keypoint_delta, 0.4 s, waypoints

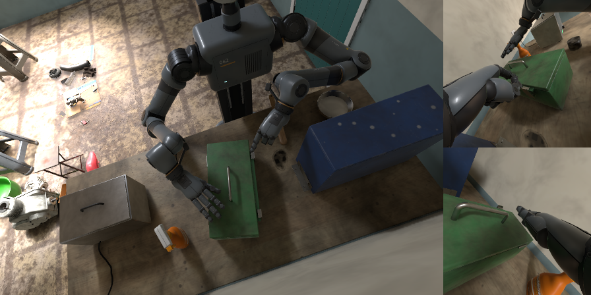R -175 819 179, 25 94 -24, 65 -35 -68, 28, tips 59 103 74, 33 143 97, 6 153 101, -22 145 97. L 45 797 377, -16 97 -18, 56 24 79, 0, tips 36 -77 95, 29 -108 123, 6 -40 65, -13 -38 59. Camera 973, -13 90 41, 99 14 0

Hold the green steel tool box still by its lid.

R504503499499499495494502502t501499501i500500501r500500500 L495508502506500501506501501t501500500i500497499m500500500r500500500
